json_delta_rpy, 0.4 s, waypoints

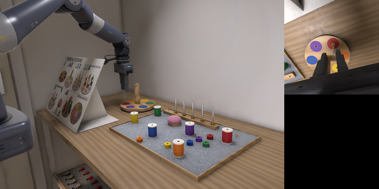R 682 129 107, 1 0 -100, 25 97 0, 22. Base. Camera -19 -650 333, 70 67 -25, 68 -73 -5

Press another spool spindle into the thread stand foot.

{"arm": {"position": {"x": -2.2, "y": -157.8, "z": 13.8}, "rotation": {"roll": -1.5, "pitch": -5.7, "yaw": 2.9}}, "base": {"forward": 0.1, "left": 0.2, "turn_left": 0.0}}
